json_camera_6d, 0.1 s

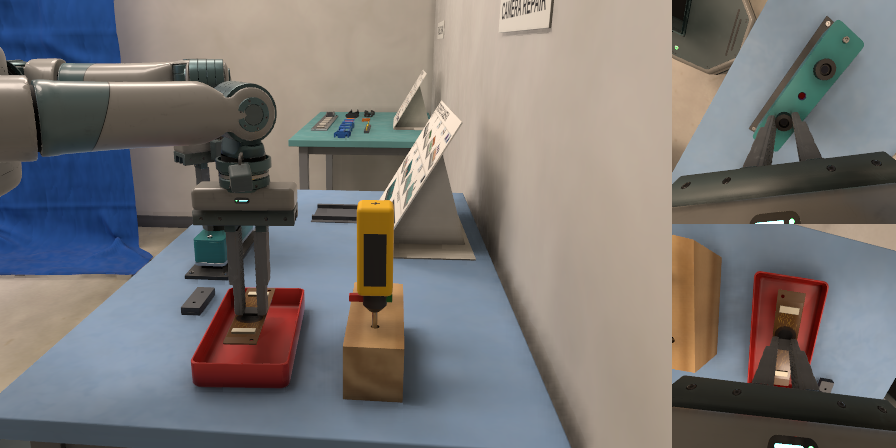R -115 108 795, 1 95 30, -100 -1 4, 19. L -223 -4 1097, 0 95 30, 79 -19 59, 28. Camera 402, 0 -96 -30
{"right": {"position": [-0.115, 0.108, 0.795], "rotation": [-0.040, 0.297, -0.954, -0.999, -0.006, 0.040], "gripper": 0.019}, "left": {"position": [-0.223, -0.004, 1.097], "rotation": [-0.619, -0.231, 0.750, 0.785, -0.187, 0.590], "gripper": 0.028}}

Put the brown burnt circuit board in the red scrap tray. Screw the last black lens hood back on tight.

{"right": {"position": [-0.115, 0.108, 0.795], "rotation": [-0.040, 0.297, -0.954, -0.999, -0.006, 0.040], "gripper": 0.000}, "left": {"position": [-0.223, -0.004, 1.096], "rotation": [-0.620, -0.232, 0.750, 0.785, -0.187, 0.591], "gripper": 0.043}}
